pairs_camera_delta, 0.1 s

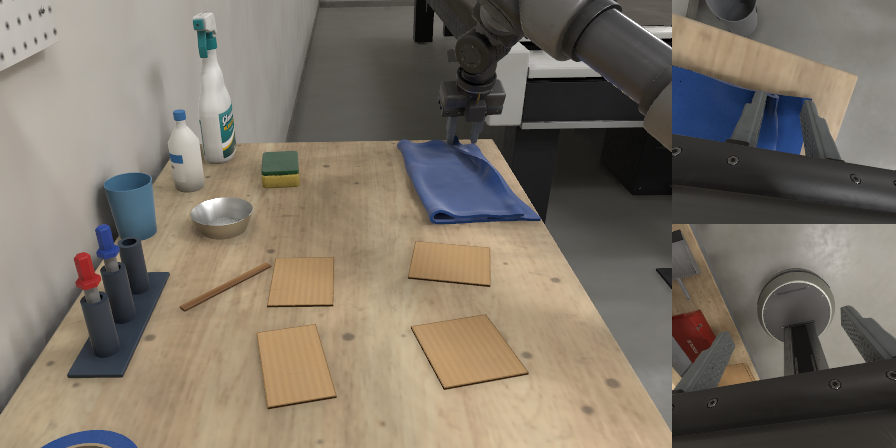R 700 -166 829, 2 88 47, 100 -1 -2, 110. L 246 -171 1187, -1 61 79, 100 -5 5, 36. Camera 445, -2 -88 -47

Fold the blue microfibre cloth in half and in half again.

L: position x=+9 y=-1 z=+0
